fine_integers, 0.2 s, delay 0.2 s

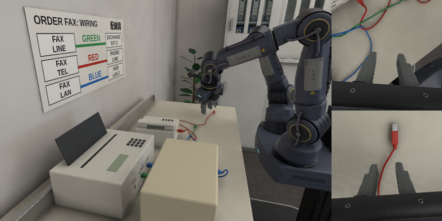R 419 -290 66, 0 0 -100, -100 -8 0, 28. L 425 126 183, 2 -41 -91, -54 -77 33, 33. Base. Camera 373 1021 492, 24 -91 -34, -97 -26 2
41894,-29035,6644,-23042,21326,-1,2774,42472,12596,18336,26316,-7648,1966,3274,0,0,0

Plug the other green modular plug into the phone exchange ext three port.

40445,-33763,6526,-23114,21246,19,2774,44680,7360,15921,25613,-11704,2273,3274,-10,-2,2
